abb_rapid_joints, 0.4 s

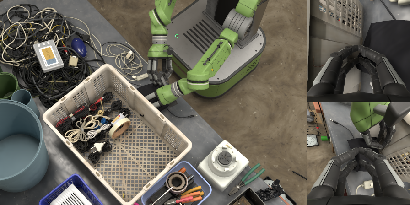R joints -33 -21 60 57 34 -47 47, 539 174 45, 56 65 -52, 83 -37 42, 0, tips 18 -5 147, 18 5 148, -18 7 149, -18 -7 149. L joints 16 -7 45 64 61 -77 -6, 654 212 43, 68 -40 -61, -68 -6 -73, 0, tips 18 3 148, 18 -7 148, -18 -4 148, -18 6 148. Torso joints 511. Camera 1145 805 1795, -28 -30 -91, -75 66 1
T_ROB_R: MoveAbsJ [-33.2,-21.0,59.7,57.1,33.8,-46.7,46.9], vmax, fine, tool0;
T_ROB_R: g_MoveTo 0.0;
T_ROB_R: Set_thumb [18.3,-5.0,147.3];
T_ROB_R: Set_index [18.4,5.0,148.4];
T_ROB_R: Set_middle [-18.4,7.0,148.7];
T_ROB_R: Set_ring [-18.4,-6.9,149.0];
T_ROB_L: MoveAbsJ [16.0,-7.1,44.9,63.9,61.0,-77.4,-6.0], vmax, fine, tool0;
T_ROB_L: g_MoveTo 0.0;
T_ROB_L: Set_thumb [18.5,3.3,147.6];
T_ROB_L: Set_index [18.4,-6.6,148.1];
T_ROB_L: Set_middle [-18.4,-4.1,147.9];
T_ROB_L: Set_ring [-18.4,5.6,148.3];
Set_torso [511.2];

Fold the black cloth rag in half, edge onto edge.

T_ROB_R: MoveAbsJ [-32.7,-19.8,59.3,56.2,34.4,-46.8,46.3], vmax, fine, tool0;
T_ROB_R: Set_thumb [18.3,11.4,138.7];
T_ROB_R: Set_index [18.4,-20.8,134.2];
T_ROB_R: Set_middle [-18.4,-19.9,134.6];
T_ROB_R: Set_ring [-18.4,20.6,134.2];
T_ROB_L: MoveAbsJ [15.5,-4.8,44.0,62.1,60.7,-76.5,-6.2], vmax, fine, tool0;
T_ROB_L: Set_thumb [18.5,4.3,146.6];
T_ROB_L: Set_index [18.4,-3.6,147.1];
T_ROB_L: Set_middle [-18.4,-4.1,146.9];
T_ROB_L: Set_ring [-18.4,3.6,146.3];
